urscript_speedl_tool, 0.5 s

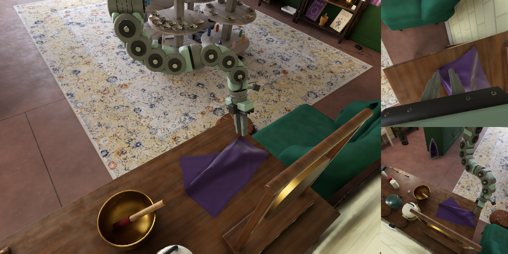R 249 732 659, 22 92 -31, 52 -38 -76, 24. Base. Camera 775, 4 74 68, 100 -5 0

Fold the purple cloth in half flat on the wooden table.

speedl(in_tool([-0.140, 0.050, -0.069, 0.41, 0.01, -0.10]), a=5)
rq_move(186)
set_base([0.000, 0.000, 0.000])
